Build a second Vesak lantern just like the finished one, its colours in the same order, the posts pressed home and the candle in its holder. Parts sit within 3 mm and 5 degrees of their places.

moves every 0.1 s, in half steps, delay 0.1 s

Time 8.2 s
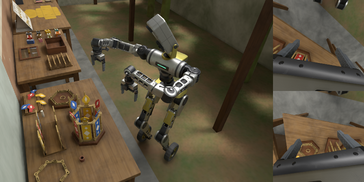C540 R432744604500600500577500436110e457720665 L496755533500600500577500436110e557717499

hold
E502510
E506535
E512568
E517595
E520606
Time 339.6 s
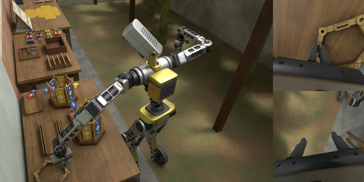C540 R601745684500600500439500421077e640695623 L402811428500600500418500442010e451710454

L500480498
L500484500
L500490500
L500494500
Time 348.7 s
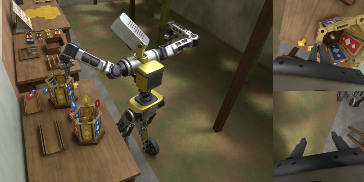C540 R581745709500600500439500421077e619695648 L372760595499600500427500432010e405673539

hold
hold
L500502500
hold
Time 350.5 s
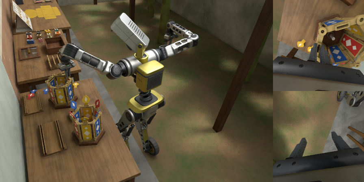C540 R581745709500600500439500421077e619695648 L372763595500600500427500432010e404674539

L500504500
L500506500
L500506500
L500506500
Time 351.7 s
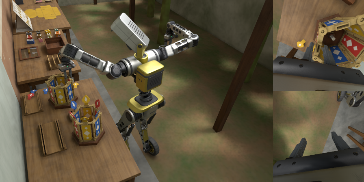C540 R581745709500600500439500421077e619695648 L372764595499600500427500432030e404674540

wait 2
L500494500
L500486500
L500476500
L500468500
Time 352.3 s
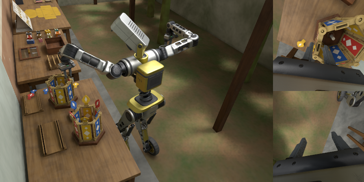C540 R581745709500600500439500421077e619695648 L372762595499600500427500432030e404674539

L500462500
L500460500
L500460500
L500464500
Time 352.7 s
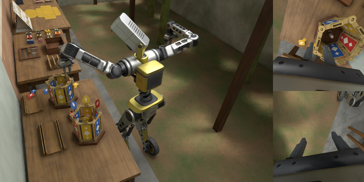C540 R581745709500600500439500421077e619695648 L372754595499600500427500432030e405671537

L500474500
L500484500
L500492500
hold
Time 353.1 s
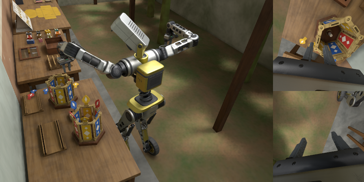C540 R581745709500600500439500421077e619695648 L372749595499600500427500432030e407670536

L500500500
hold
L500500500
R500490500e500488500 L500490500e498490500
R500474500e500472500 L500474500e498474500
R500458500e500460500 L500458500e500460500
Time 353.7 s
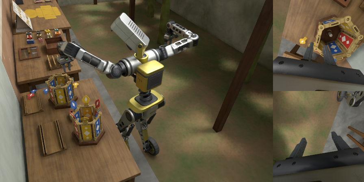C540 R581744709500600500439500421077e619694648 L372748595499600500427500432030e407669536

R500450500e500458500 L500450500e502456500
R500448500e500458500 L500448500e502456498
R500454500e500458500 L500454500e500458500
R500464500e500458500 L500464500e498460500
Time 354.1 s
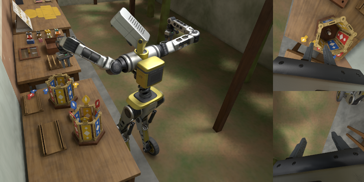C540 R581734709500600500439500421077e619686648 L372738595499600500427500432030e407660536

R500478500e500464500 L500480500e496468503
L500494500
hold
hold
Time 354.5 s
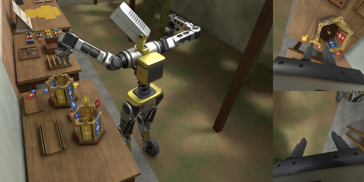C540 R581728709500600500439500421077e619679648 L372733595499600500427500432030e406653536

hold
hold
R500500500 B504500496
B515500485
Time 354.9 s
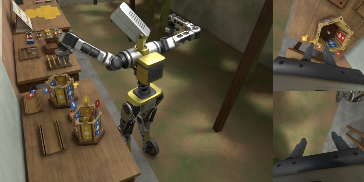C540 R581729709500600500439500421077e619679648 L372733595499600500427500432030e407654536

B531499471
R499502504 L497502507 B545498459
B552498453
B551498454
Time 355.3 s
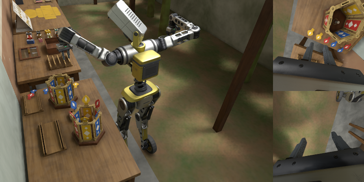C540 R585729714500600500432500426077e618679649 L367733620499600501421500439030e398654553

B542499461
B528499474
B513500489
R500498496 L501498493 B511500499
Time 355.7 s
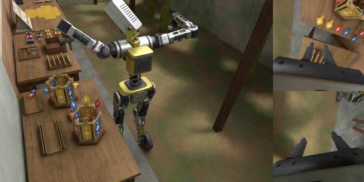C540 R590729720500600499425500434077e616679652 L363733649499600500415500447030e386654583

B523500502
B540500501
B551500500
B551500500
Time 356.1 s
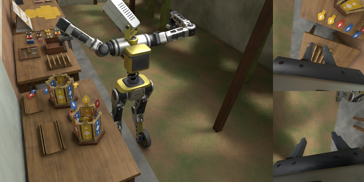C540 R584729730500600500425500434077e612679661 L358733658499600501415500447030e382654591

B542500500
B527500500
hold
B501500500
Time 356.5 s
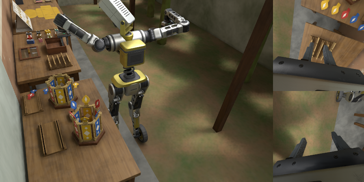C540 R576729744500600499425500433077e603679677 L350734672500600500415500447030e373654607

B499500500
B502500500
B504500500
B505500500
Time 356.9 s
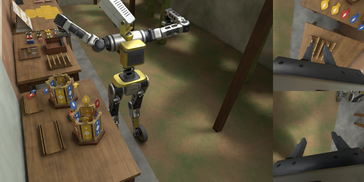C540 R576729744500600500425500433077e603679677 L350733672499600500415500447030e373654607

B506500500
B506500500
B507500500
B508500500
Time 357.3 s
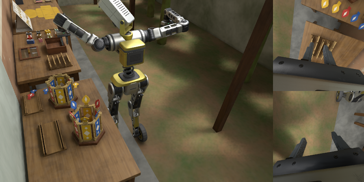C540 R575729746500600500425500433077e602679679 L349733674499600500415500447030e372654609

B509500501
B509500501
B509500500
B510500499
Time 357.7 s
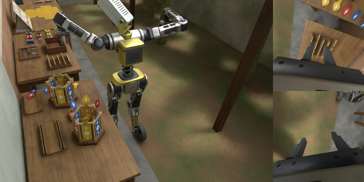C540 R573729750500600500425500433077e600679682 L347733677499600500415500447030e370654612

B510500500
B510500500
B511500500
B511500500
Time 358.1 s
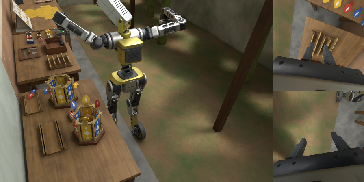C540 R571729753500600500425500433077e598679686 L345733681499600500415500447030e368654616

B511500500
B511500500
B511500500
B511500501
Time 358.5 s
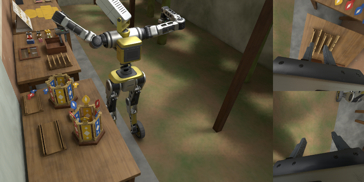C540 R569729758500600500425500433077e596679690 L343733685499600501415500447030e366654620

B510500500
B510500500
B510500500
B509500500
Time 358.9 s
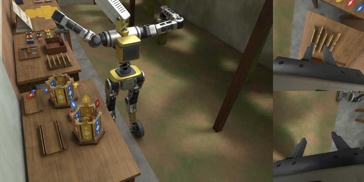C540 R567729761500600500425500433077e594679694 L341733689499600501415500447030e364654624

B508500500
B508500500
B508500500
B507500500
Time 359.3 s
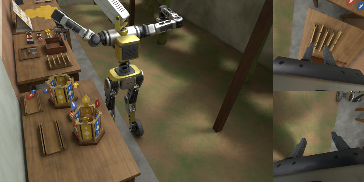C540 R565729765500600500425500433077e592679698 L339733692499600501415500447030e362654627

B505500500
B504500500
B504500500
hold
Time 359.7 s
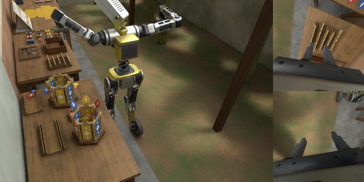C540 R564729766500600500425500433077e591679700 L338733694499600501415500447030e361654629

B502500500
hold
hold
hold
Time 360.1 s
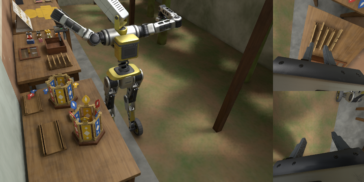C540 R564729767500600500425500433077e590679700 L338733695499600500415500447030e360654630

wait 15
E491505
E466517
E432534
E401549
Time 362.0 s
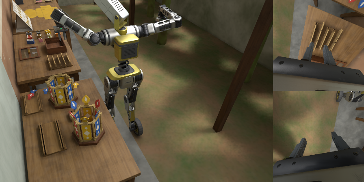C540 R564729767500600500425500433077e590679700 L338733694499600500415500447030e360654630

E384558
E384558
E404548
E438531
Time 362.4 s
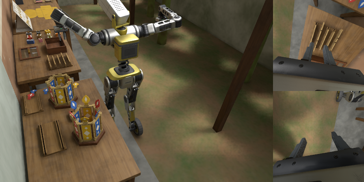C540 R564729767500600500425500433077e590679700 L338733695499600500415500447030e360654630

hold
hold
hold
hold
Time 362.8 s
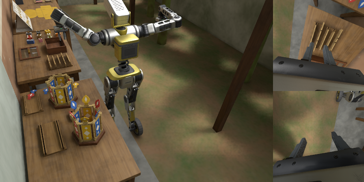C540 R564729767500600500425500433077e590679700 L338733695499600500415500447030e360654630

hold
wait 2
B491500500
B476500500
B461500500
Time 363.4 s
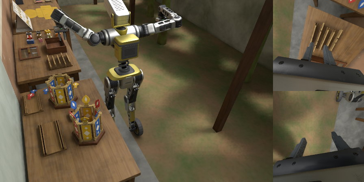C540 R565729766500600499425500433077e591679700 L339734693500600500415500447030e361654629

B454500500
B456500500
B467500500
B484500499
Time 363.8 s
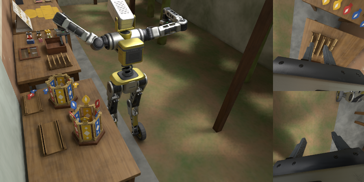C540 R574728749500600500425500433077e599679684 L348733676499600501415500447030e369654614

B498500492
B503500477
R501502503 L500502504 B502500459
B500500444
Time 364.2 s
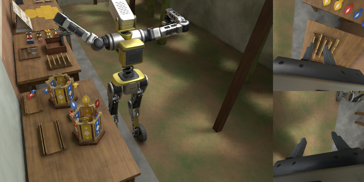C540 R580729744500600500423500437077e603679677 L351734681500600500413500450030e371654614

R504500495 B499500436
R501500498 L501500503 B499500434
B500500438
B500500447
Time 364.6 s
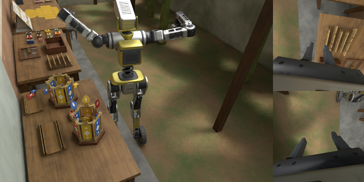C540 R601729724500600500412500452077e611679656 L365733706499600500405500467030e371654635

B500500462
L498500498 B500500480
R498500502 B504500494
R497500504 L496500497 B514500500
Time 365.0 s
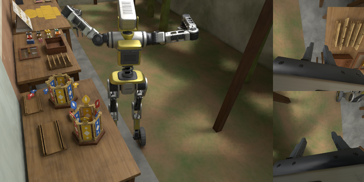C540 R611729713500600500408500461077e614679641 L374733717499600501403499477030e374654649

B529500501
B543500501
L499504506 B553500500
B559500500
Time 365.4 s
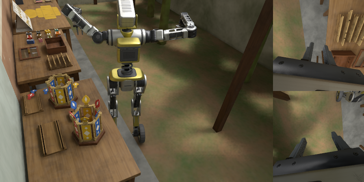C540 R608729727500600500408500461077e612679652 L371733730499600501403500476030e372654659

B562500500
B560500500
B554500499
B544500500
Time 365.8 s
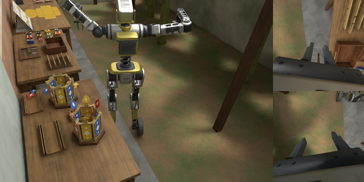C540 R604729752500600500408500461077e608679678 L366733756500600501403500476030e368654684

B532500500
B518500500
hold
hold
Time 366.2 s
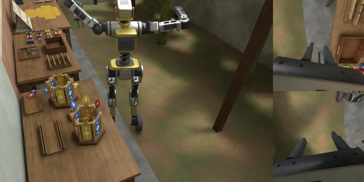C540 R602729764500600499408500461077e606679692 L364733768500600500403500477030e365654699

hold
hold
hold
hold
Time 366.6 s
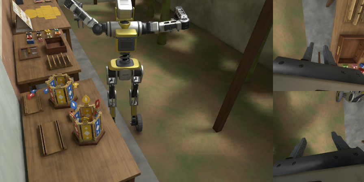C540 R602729763500600500408500461077e606679692 L365733767499600501403500477030e365654699

hold
B501500502
B504500508
B510500517
B516500527
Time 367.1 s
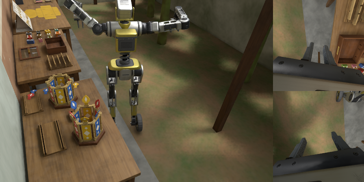C540 R601729765500600500408500460077e605679693 L364733766499600501403500476030e365654698

R497500504 L498502502 B522501537
R497500503 B527501546
B531502554
L498502499 B535502562
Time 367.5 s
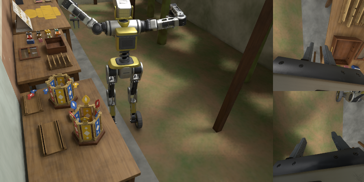C540 R589729786500600500413500451077e601679715 L353733762499600501406500466030e361654695

B539502568
R497500501 B542503573
L500500500 B544503577
R497500501 B546504580
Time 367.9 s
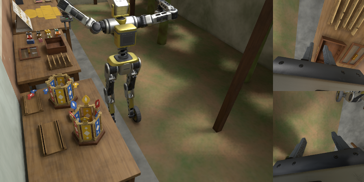C540 R560729821500600500424500435077e586679753 L333733751499600501415500448030e354654686

B547504582
B547504583
B547503583
B546503581
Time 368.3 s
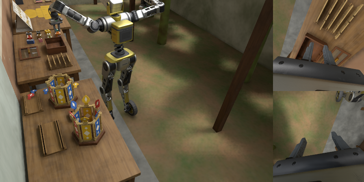C540 R516729855500600499442500418077e557679796 L313733732499600500429500429030e349654674

B544503577
B542503573
B539503568
B535502562
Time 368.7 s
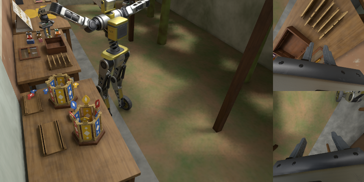C540 R468729876500600499463500407077e521679828 L298733711499600500448500415030e346654663

L500500500 B531501554
B527501546
R503500501 B522501538
B516501528
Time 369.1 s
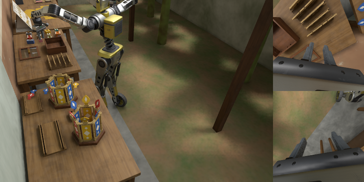C540 R431729885500600500478500402077e491679846 L290733693499600500462500407030e346654654

R504498498 B510500518
R504500500 L501498502 B505500509
R504500500 L502498504 B501500504
B499500505
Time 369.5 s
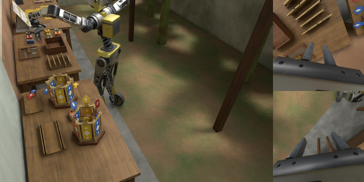C540 R417729886500600500484500401077e480679851 L288733687499600500468500405030e346654651

B500500510
B500500516
B500500521
L499502498 B500500526
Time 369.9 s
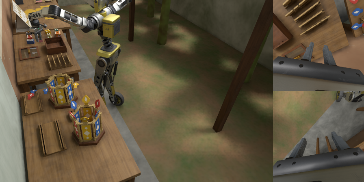C540 R413729886500600500487500401077e477679852 L290733683499600500471500404030e349654649

R500500500 L501500497 B501500531
B501500536
B500500540
B500500544
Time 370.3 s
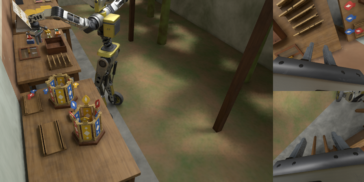C540 R400729884500600500496500400077e466679856 L295733670499600500479500402030e357654642

R500500498 B500500548
B500500553
B500500557
L502500498 B500500560
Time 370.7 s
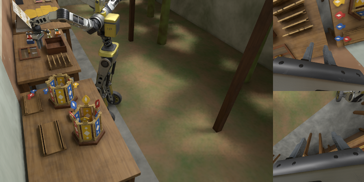C540 R379729878500600500510500400077e448679860 L305733652499600500493500400030e370654632

B500500564
B500500568
B500500571
R498500500 B500500573
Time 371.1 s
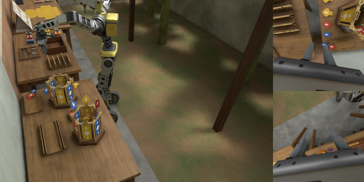C540 R353729865500600500529500404077e424679861 L323733630499600500512500401030e391654623

B500500576
B500500579
B500500581
B500500583
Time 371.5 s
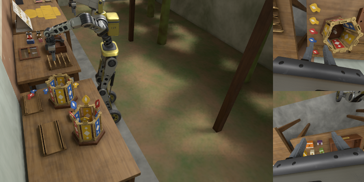C540 R325729845501600500549500413077e396679856 L349733608499600500534500406030e417654617

B500500584
B500500586
B500500587
B500500588
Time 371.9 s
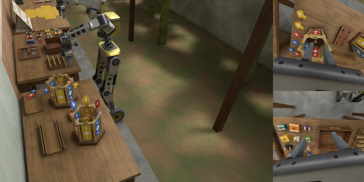C540 R301729815501600500569500428077e366679844 L382733592499600499556500417030e446654617

B500500588
B500500589
B500500589
B500500589
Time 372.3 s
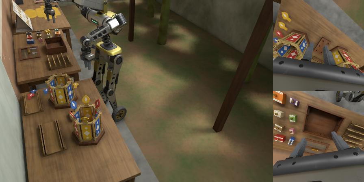C540 R284729779501600500586500448077e340679824 L421733584500600499576500435030e476654625

B500500588
B500500587
B500500586
B500500584
